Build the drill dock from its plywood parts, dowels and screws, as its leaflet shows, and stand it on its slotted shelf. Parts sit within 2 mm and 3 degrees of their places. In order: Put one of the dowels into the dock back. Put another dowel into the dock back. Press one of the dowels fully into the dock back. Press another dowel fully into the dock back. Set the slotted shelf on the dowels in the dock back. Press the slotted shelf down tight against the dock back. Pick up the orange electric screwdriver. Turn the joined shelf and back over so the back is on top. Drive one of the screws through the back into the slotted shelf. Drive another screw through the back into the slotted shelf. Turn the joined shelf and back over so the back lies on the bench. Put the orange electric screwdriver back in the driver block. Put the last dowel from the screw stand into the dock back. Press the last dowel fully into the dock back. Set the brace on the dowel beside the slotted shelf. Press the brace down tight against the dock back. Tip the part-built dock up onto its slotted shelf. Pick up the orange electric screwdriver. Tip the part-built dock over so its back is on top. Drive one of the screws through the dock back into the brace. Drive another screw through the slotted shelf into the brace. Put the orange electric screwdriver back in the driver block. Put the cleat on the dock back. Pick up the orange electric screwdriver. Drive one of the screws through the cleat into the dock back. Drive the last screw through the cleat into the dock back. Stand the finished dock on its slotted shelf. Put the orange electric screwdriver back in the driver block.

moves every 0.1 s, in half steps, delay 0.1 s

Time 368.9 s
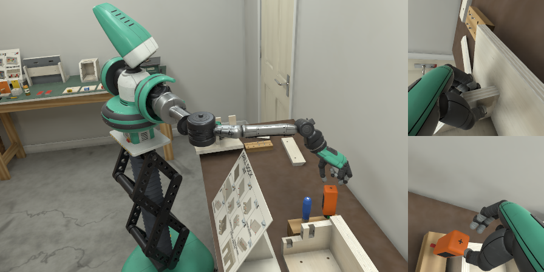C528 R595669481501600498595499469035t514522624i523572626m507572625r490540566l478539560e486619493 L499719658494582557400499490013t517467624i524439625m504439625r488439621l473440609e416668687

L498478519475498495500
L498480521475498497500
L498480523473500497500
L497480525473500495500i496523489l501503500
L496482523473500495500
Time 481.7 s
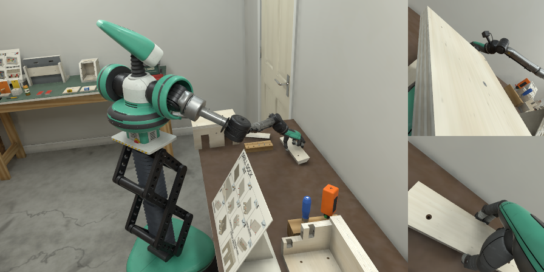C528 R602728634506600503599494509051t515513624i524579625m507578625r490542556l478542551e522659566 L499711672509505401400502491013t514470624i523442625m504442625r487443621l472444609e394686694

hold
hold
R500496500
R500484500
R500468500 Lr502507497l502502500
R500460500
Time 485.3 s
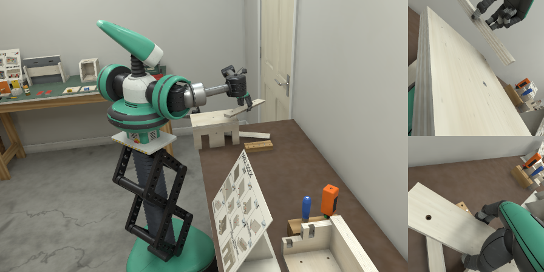C528 R539685681504600506552503415050t515513624i524579625m507578625r490543556l478542551e525628617 L499711672509505401400502491013t514470624i523442625m504442625r487443621l472444609e394686694

R413490517502528505500e480476535
R412488515503528503500e480470530
R412488510503526503500e479460528
R413486509502526505500e476456529 Le499500502
R413486509504528506500e473454525
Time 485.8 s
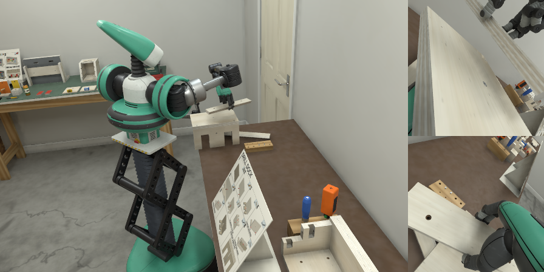C528 R516682685504600507529505404050t515513624i524579625m507578625r490543556l478542551e520619626 L499711672509505401400502491013t514470624i523442625m504442625r487443621l472444609e394686694

R414492509505528504500t502511499i500495500m499497499e473464525
R431506517503520503500e468474532
R450522528500514504500e465492539
R472534533e470512537
R486538531501502503500
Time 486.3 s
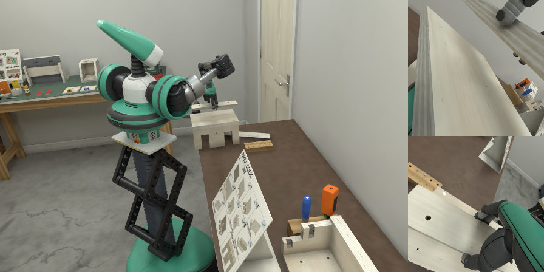C528 R497682689504600507508507401050t515514624i524580625m506578625r490543556l478542551e511611635 L499711672509505401400502491013t514470624i523442625m504442625r487443621l472444609e394686694

R496532524
R497526516
R497514507
R499504502 Lt505462482i497516493l501503499
hold
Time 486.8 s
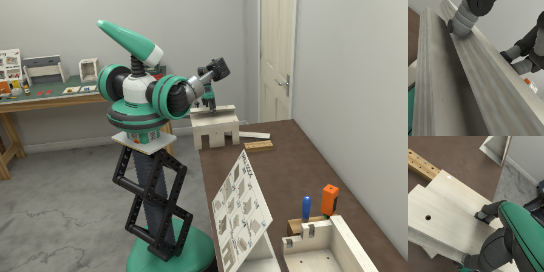C528 R495690695503600507507507400050t515514624i524580625m506578625r490543556l478542551e507616640 L499711672509505401400502491013t514470624i523442625m504442625r487443621l472444609e394686694

hold
R496504505503498497500
R491512509504498495500
R491514509502498495500
R494512508502498495500
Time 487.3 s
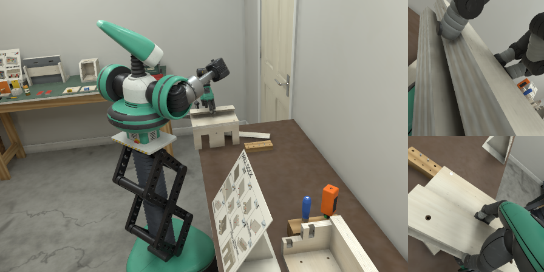C528 R494692696505599509508509401050t515514624i524580625m506578625r490543556l478542551e506617641 L499711672509505401400502491013t514470624i521442625m504442625r487443621l472444609e394686694

R496506505
R497502501
hold
Rt500510499i499494500
hold
hold
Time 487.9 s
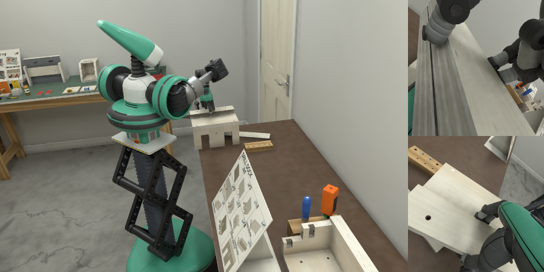C528 R494694697506599510509510401050t515514624i524580625m506578625r490543556l478542551e505618642 L499711672509505401400502491013t514470624i521442625m504442625r487443621l472444609e394686694

R501502498
R501504498
R499504497499500497500
hold
Rm501499501
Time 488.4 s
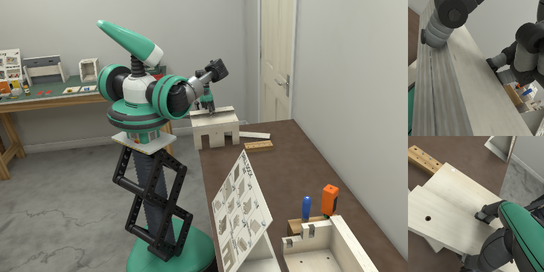C528 R494694697507599510509510401050t514513624i524580625m506577624r490543556l478542551e505618642 L499711672509505401400502491013t514470624i521442625m504442625r487443621l472444609e394686694

hold
hold
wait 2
R503502499
hold
hold
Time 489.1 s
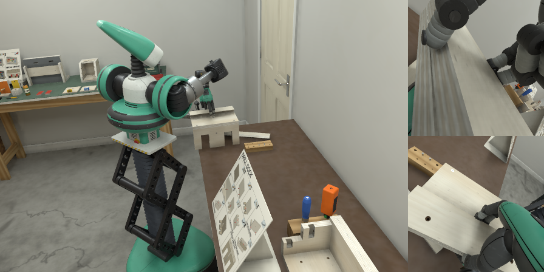C528 R494694697507599510509509401050t514513624i524580625m506577625r490543556l478542551e504618643 L499711672509505401400502491013t514470624i521442625m504442625r487443621l472444609e394686694

hold
R502500501503502499500 Lt504462482r501505498l500503499
hold
hold
R503500499
R503500499500500500500
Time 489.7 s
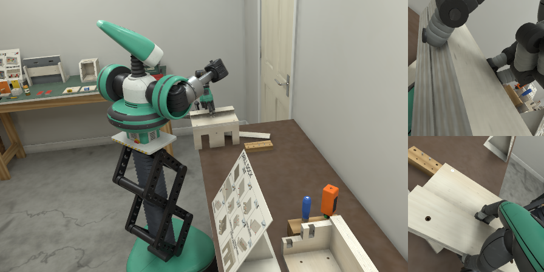C528 R494694697508599510508510401050t514513624i524580625m506577625r490543556l478542551e505618642 L499711672509504401400502491013t513470624i521442625m504442625r488442621l471444609e394686694

hold
hold
R498500499
hold
R498502499502500501500
Rt502511499m500499500
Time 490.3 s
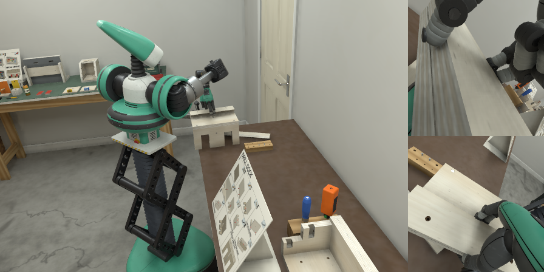C528 R494694697507599510508509401050t514513624i524580625m507577625r490543556l478542551e505618643 L499711672509504401400502491013t513470624i521442625m504442625r488442621l471444609e394686694

hold
hold
R498502499
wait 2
R498504499t501505500i500497500
Rt499500500i500499500m500500501
Rt500499500i500501500m500501500
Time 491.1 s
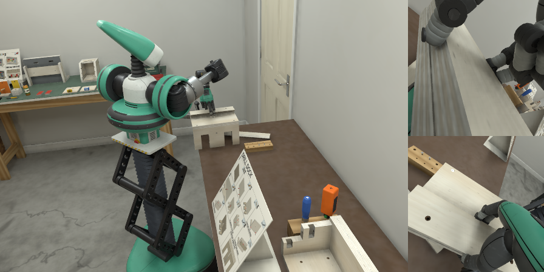C528 R494695697507599510508510401051t515513625i524580625m507577624r490543556l478542551e505618642 L499711672509504401400502491013t513470624i521442625m504442625r488442621l471444609e394686694

Rt500499500i500502500m500503500
Rt500499500i500503500m500504500
Rt500498500i500504500m500504501
Rt500492500i500510500m500512501r500498504l500498502
Rt500489500i499517500m499520501l501497503
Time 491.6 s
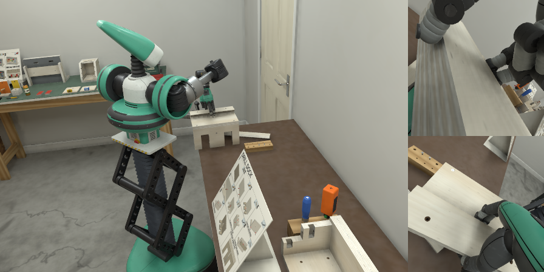C528 R494695697507599510508510401055t515510625i524582625m507578624r490543556l478542551e505618643 L499711672509504401400502491013t513470624i521442625m504442625r488442621l471444609e394686694

Ri499517499m499522501r500498507l501498505
Ri499512498m499519500 Lr500504498l502504499
Rt501499500i500500499m499516501r500500504l500500503
Ri501495501m500513501r500500502
Ri501494501r500500502l500500502
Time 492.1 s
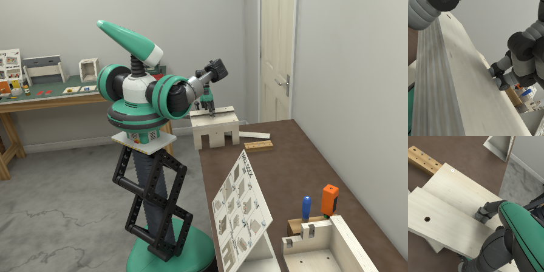C528 R494694698507599510508509401082t515499625i523598624m506595624r490541564l479539557e504618643 L499711672509504401400502491013t513470624i521442625m504442625r487442621l472444609e394686694

Rr500500502
Rl500500502
Rm500508501
hold
R502508495m500507501
R507508490
R508508486m500507501
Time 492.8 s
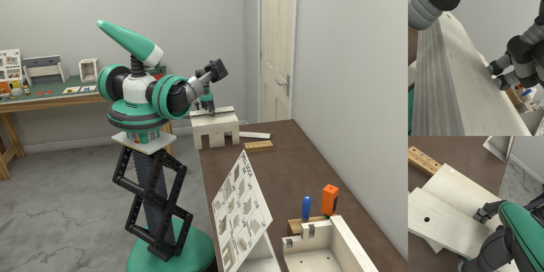C528 R494694697507599509508509401080t515500625i524594625m506595625r490541566l478539560e504618643 L499711672509504400400502491013t513470624i521442625m504442625r487442621l472444609e394686694

R505508485
R501508487m501507501
R501508489
R500508491
R498508490m501509500
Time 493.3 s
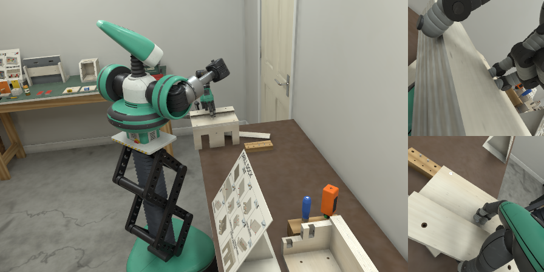C528 R494694695507599510508509401079t515500625i524594625m506593626r490541566l478539560e506617641 L499711672509504401400502491013t513470624i521442625m504442625r487442621l472444609e394686694

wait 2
Rt499501500m500509500
hold
Rm499509500
hold
R499508493 Lr501503499l500504499
Rt499502499
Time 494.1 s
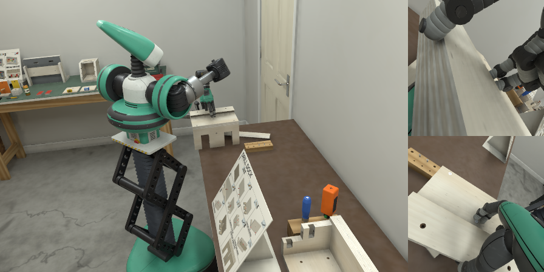C528 R494694694507599510508509401080t515499625i524594625m507595625r490541566l478539560e507617640 L499711672509504401400502491013t513470624i521442625m504442625r487442621l472444609e394686694

R499508493
Rm499508501
Rt500501500m498508501
Rt500501501
hold
Rt501501501
R498502499
R497492503
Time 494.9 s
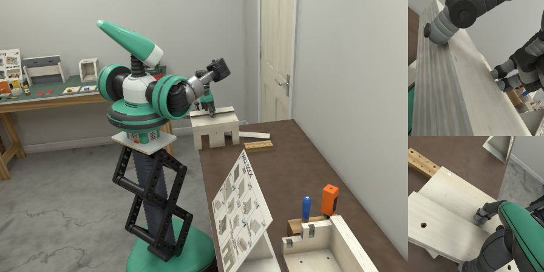C528 R494694694507599510508509401078t514500624i524594625m507593625r490541566l478539560e507617640 L499711672509504401400502491013t513470624i521442625m504442625r488442621l471444609e394687694

R498474505t501500500
R500452504t500499500m500499500 Lr500503499l502504499
R506436496500500500500m501494499
R515424482500496500500m501493499
R535434466499490502500
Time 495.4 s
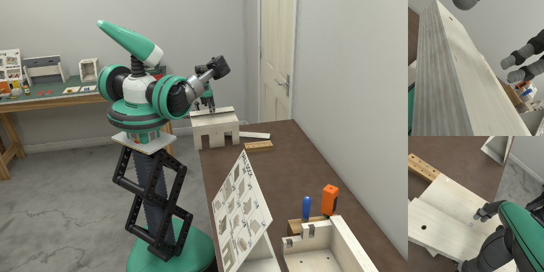C528 R494685694507599510508510401081t515500625i524594625m506599626r490541566l478539560e507612639 L499711672509504401400502491013t513470624i521442625m504442625r487442621l472444610e394687694

R562462445497482501500m500498500
R580486431496476500500e546474429
R583494428497474501500
R583494428497474501500
R583496428496474500500
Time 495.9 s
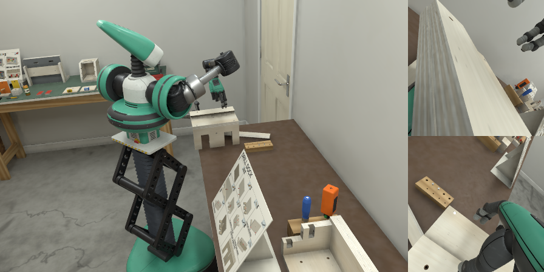C528 R511675680505599511525509404079t515500625i524594625m506594625r490541566l478539560e518604622 L499711672509505401400502491013t513470624i521442625m504442625r487442621l472444610e394686694

R583494428496474498500
R583494428496474498500
R583494428496474500500
R583494428496474500500e514500412
R583496428497474501500e509506412
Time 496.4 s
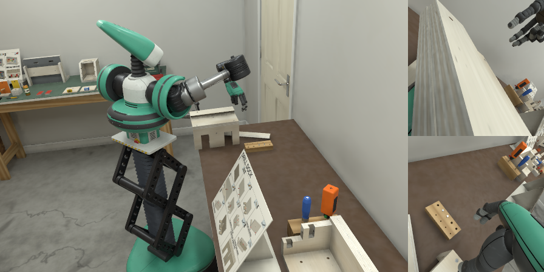C528 R531674663502599510546508412079t515500625i524594625m506594625r490541566l478539560e527604598 L499711672509504401400502491013t513470624i521442625m504442625r487442621l472444610e394686694

R585494429498474499500e506512410
R584494426496474498500
R581496425496474498500
R575498422496476498500e494546412
R569500417498476499500e488560406
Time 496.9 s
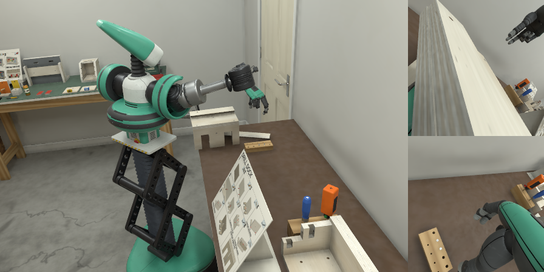C528 R556672642499600508568507427079t515500625i524594625m506594625r490541566l478539560e528608574 L499711672509504401400502491013t513470624i521442625m504442625r487442621l472444610e394686694

R561504409498478499500e480568405
R553506403496480498500e470566407
R541508396496484498500
R530512395496486498500
R524510394498488499500
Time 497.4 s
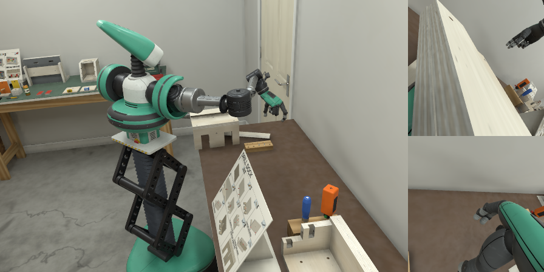C528 R572674617498600506581505442079t515500625i524594625m506594625r490541566l478539560e522625549 L499711672509505401400502491013t513470624i521442625m504442625r487442621l472444610e394686694

R518510394498490499500
R516508393496494498500
R517506391496496498500e438548452 Lt505463483r500502499l502505498
R517502391497498501500e441542460
R514498392497502501500e448534470
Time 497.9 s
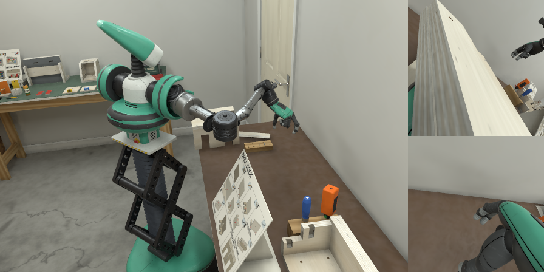C528 R578676588498600504586504449079t515500625i524594625m506594625r490541566l478539560e506640531 L499711672509505401400502491013t513470624i521442625m504442625r487442621l472444609e394686694

R514494392e451526473
R514492392498506499500e457518478
R512492391497508501500e464516483
R514490392496508500500e470514489
R514490392496508498500e476510491
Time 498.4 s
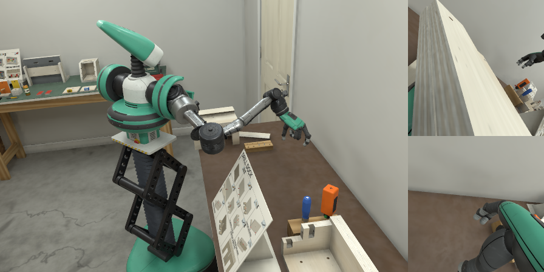C528 R582675558498600503584504446079t515500625i524594625m506594625r490541566l478539560e493647524 L499711672509505401400502491013t513470624i521442625m504442625r487442621l472444609e394686694

R512490391498508499500e478502490
R512490391497506501500e484500493
R512490391497506501500e491500496
R513490394496508498500e495494496
R513490394496508498500e501494498
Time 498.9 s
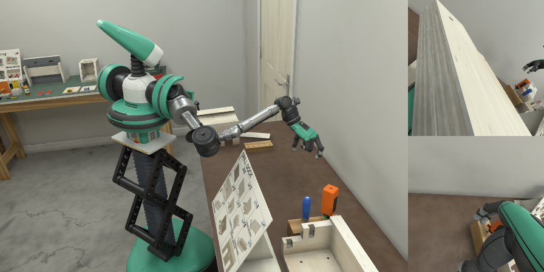C528 R587672529497600502581503441079t515500625i524594625m506594625r490541566l478539560e488648522 L499711672509505401400502491013t514470624i521442625m504442625r487442621l472444609e394686694

R514488392496508500500e508492501
R514488392497508501500e516484503
R514490392498508499500e520482505
R513490394496506498500
R511498399496506500500
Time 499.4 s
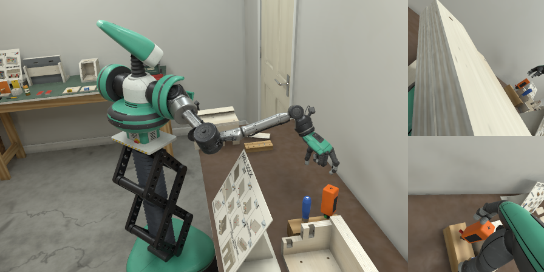C528 R591670500497600501576502435079t515500625i524594625m506594625r490541566l478539560e491644523 L499711672509505401400502491013t514470624i521442625m504442625r487442621l472444609e394686694

R510510410496506500500e525466507
R508522438496504498500e520478505
R504530471e505500502
R503526493
hold
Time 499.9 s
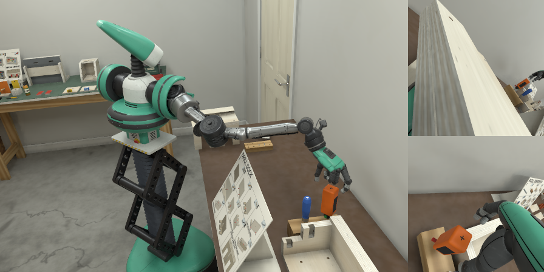C528 R593674480497600499574501433079t515500625i524594625m506594625r490541566l478539560e497639525 L499711672509505401400502491013t514470624i521442625m504442625r487442621l472444609e394686694

Li499517493r500501500
hold
hold
R502520505501500498500t500503500i500496500m500496500
R503540508502500495500t500509501i499494501m500495500r500500499l501500499 Li498516494r500502500
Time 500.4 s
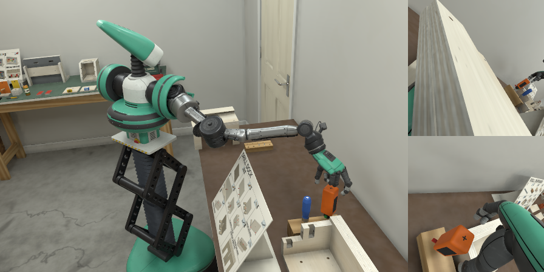C528 R593676480498600498574501432079t515500625i524594625m506594625r490541566l478539560e497639524 L499711672509505401400502491013t514470624i522442625m504442625r487442621l472444609e394686694

R504548506505500494500t500500499i500497500m500498500r500499500l501500500
R505548504t500503500i500497500m500497500
R503546503t500516499i500491500m500491499r500500498l500501498e500518504
R499542502501500498500t500499500i500501500m501500500r500501500l500500501e497520503 Li499517493r500503499l501505498
R499538502t500495500r500500501l500500501e497516503
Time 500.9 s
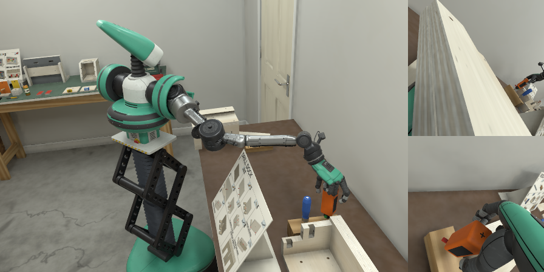C528 R595688482501600501574500432063t515509625i524586626m506587625r490540565l479539559e495643524 L499711672509505401400502491013t514470624i521442626m504442625r487442622l472444609e394686694

R500532500m500505501
R501518498 Li497515494
R500504500
hold
Lt504463483i499517493r501503499
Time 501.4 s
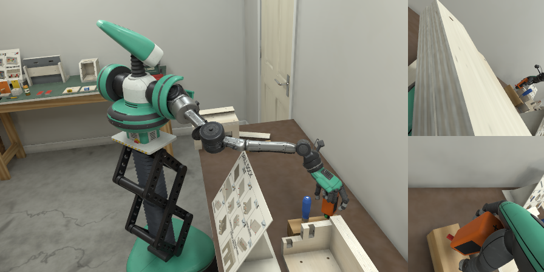C528 R595694482502600501574500432071t515504625i524589625m506590626r490540566l479539560e495646525 L499711672509505401400502491013t514470624i521442626m504442625r486442622l472444609e394686694

Rt500501500i500497500m500497500
Rt500503500i500495500m500495500
Rm500495500 Li497515494
Rt500503500i500495500m500495500
Rt500503500i500495500m500495500
Ri500495500m500495500 Li499516493
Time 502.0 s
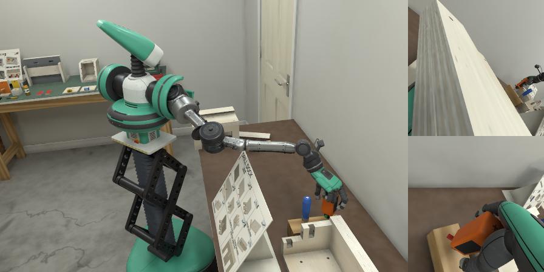C528 R595694482502600501574499432063t515506625i524584625m506584626r490540566l479539560e495646525 L499711672509505401400502491013t514470624i522442626m504442625r487442622l472444609e394686694

Rt500503500i500495500m500495500
Rt500503500i500495500m500495500
Rt500503500i500495500m500494500 Li497515494l502505498
Rt500503500i500495500m500494500
Rt500504500i500500499m500494500
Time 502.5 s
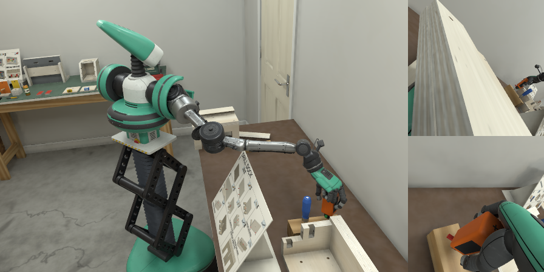C528 R595694482502600501574499432051t515511625i524577626m506576626r490540566l479539560e495646525 L499711672509505401400502491013t514470624i523442626m504442625r487442622l472444609e394686694

Rt500504500i500501500m500494500 Li499516493
Rt500505499i500502500m500500499
Rt500505499
Rt500505500 Li497515494
Rt500505500
hold
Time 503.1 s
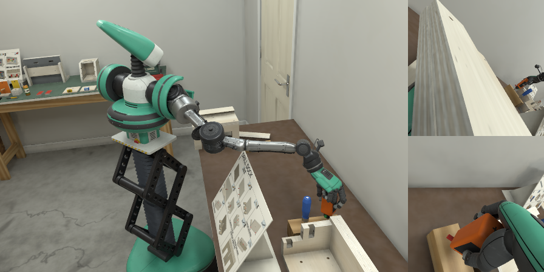C528 R595694482502600501573499432041t515519624i524577625m506574625r490540566l479539560e495646525 L499711672509505401400502491013t514470624i522442625m504442625r487442622l472444609e394686694

Rt500511498i499494499m500494498r500500499l500500499
Rt501523494i499487498m500487496r500500497l500500497 Li499517493
Rt503533489i498482496m499481494l501500497
Rr500500497
Rt503534488i499483496m499481493r500500497l501501497 Li497514494r500504499
Rr500500497e495486496
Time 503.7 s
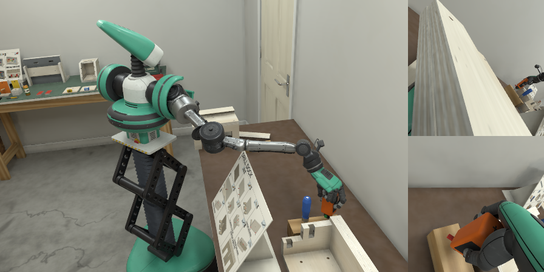C528 R595694482502600501574500432036t516522624i523574625m506572625r490540563l479539557e495646525 L499711672509505401400502491013t514470624i523442625m504442625r487442622l472444609e394686694

R498500499m500482494r500500497l500500498e495474491
R498500499500498500500r500500497l500500498e498468490 Li498516493
Re497466492
R498500499e499462493
Rr500501498l500501498e500464496
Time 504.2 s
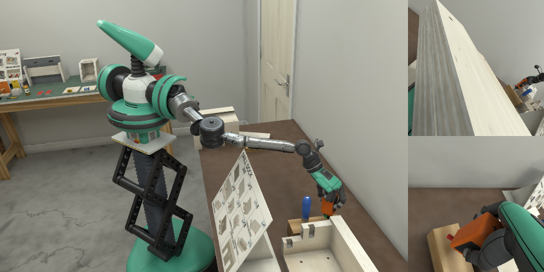C528 R595694482502600501574499433036t516522624i524574625m506573625r491540559l479540553e494639523 L499711672509504401400502491013t513470624i521442625m504442625r486442622l472444609e394686694

Re505468498 Li500517493l501504499
R498502499e506468501 Le499494502
Rm499481493r499501499l500501499e507468503
Li497514494r501505498l501505498
hold
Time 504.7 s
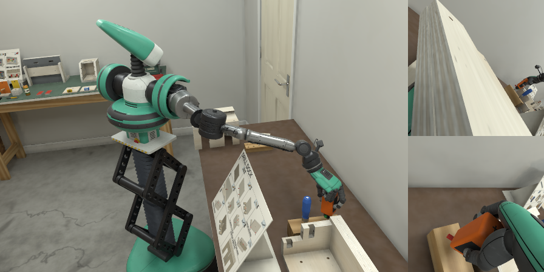C528 R595694482502600501574499433036t516522624i524574625m506573625r490541557l478541551e496630523 L499711672509505401400502491013t514470624i524443625m504442625r487442622l472444609e395686694

Rr500502499
Li498516494
hold
hold
hold
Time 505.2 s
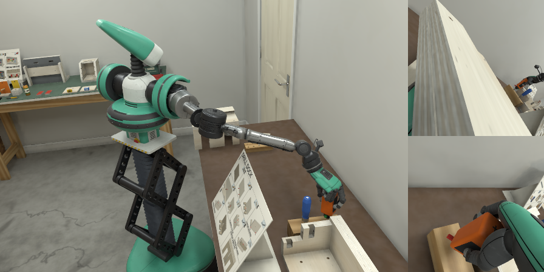C528 R595694482502600501574499433036t515522624i524574625m506573625r490543556l478542551e496629523 L499711672509504401400502491013t514470624i521442626m504442625r487443622l471444609e395686694

hold
hold
Lt503463483i499517493l502505499
hold
hold
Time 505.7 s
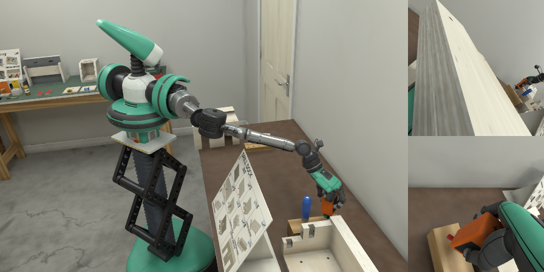C528 R595694482502600501574499433036t515522624i524574625m506573625r490543556l478542551e496629523 L499711672509504401400502491013t513470624i522442626m504442625r487443622l472444609e395686694

hold
hold
hold
hold
hold
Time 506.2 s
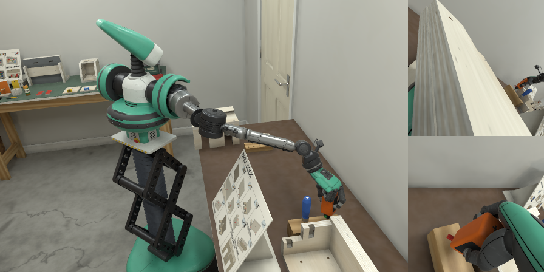C528 R595694482502600501574499433036t515522624i524574625m506573625r490543556l478542551e496629523 L499711672509505401400502491013t513470624i522442626m504442625r487443622l472444609e395686694

hold
hold
hold
hold
hold
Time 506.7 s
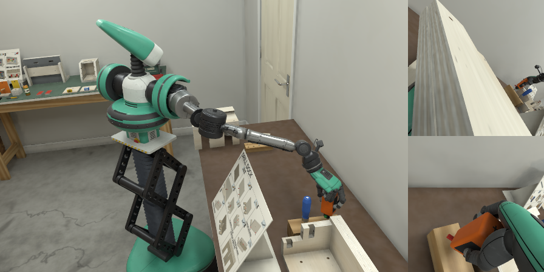C528 R595694482502600501574499433036t515522624i524574625m506573625r490543556l478542551e496629523 L499711672509505401400502491013t513470624i522442626m504442625r487443622l472444609e395686694

hold
hold
hold
hold
hold
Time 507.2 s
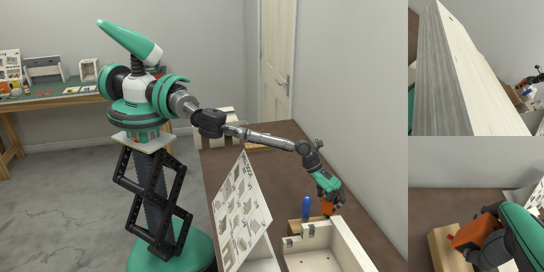C528 R595694482502600501574499433036t515522624i524574625m506573625r490543556l478542551e496629523 L499711672509505401400502491013t513470624i522442626m504442625r487443622l472444609e395686694

R499480497
R500458500
R500436500
R499418502 Li498516493m500509496
R496408514
